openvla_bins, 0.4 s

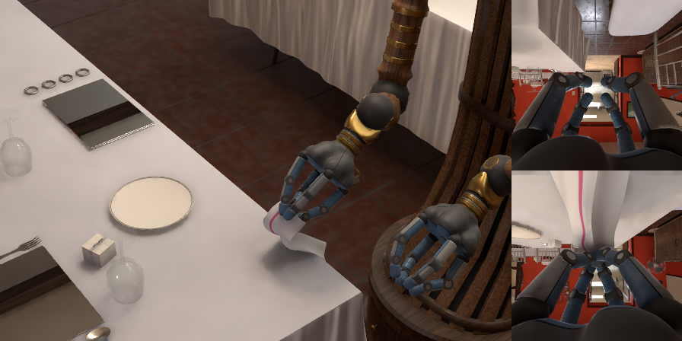R 77 88 1831, -65 76 -3, 9 4 -99, 1, tips 0 -12 179, 12 -4 179, -1 9 183, -12 1 182. L 298 214 1672, -68 72 -11, 72 69 10, 30, tips 0 25 179, 25 0 178, 0 -25 179, -25 0 178. Camera 2076, -1 -79 -61

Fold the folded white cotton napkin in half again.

102 162 129 132 131 124 0 128 128 128 128 128 128 128 128 128 128 128 128 128 128 128 128 128 128 39 128 128 128 128 128 128 128 128 128 128 128 128
